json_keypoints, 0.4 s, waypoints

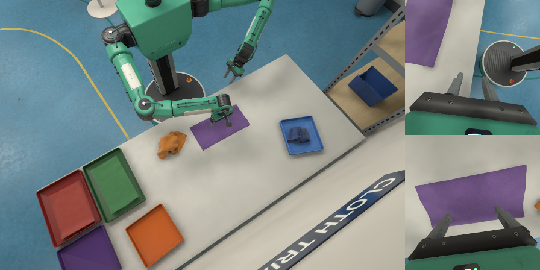R 627 48 862, 0 0 -100, -4 -100 0, 105. L 421 236 874, 0 -47 -88, -100 0 0, 46. Base. Camera 1021 -304 2015, -31 18 -94, 53 85 -1
{"right": {"points": [626.6, 47.5, 982.5, 629.2, 109.9, 862.5, 623.8, -14.8, 862.5]}, "left": {"points": [421.4, 292.3, 980.3, 388.4, 236.1, 874.3, 454.1, 235.8, 874.4]}, "base": [0.0, 0.0, 0.000]}

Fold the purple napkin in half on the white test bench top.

{"right": {"points": [627.5, 46.9, 963.1, 630.1, 109.3, 843.1, 624.7, -15.3, 843.1]}, "left": {"points": [421.1, 292.5, 980.3, 388.1, 236.3, 874.3, 453.8, 236.0, 874.4]}, "base": [0.0, 0.1, 0.000]}
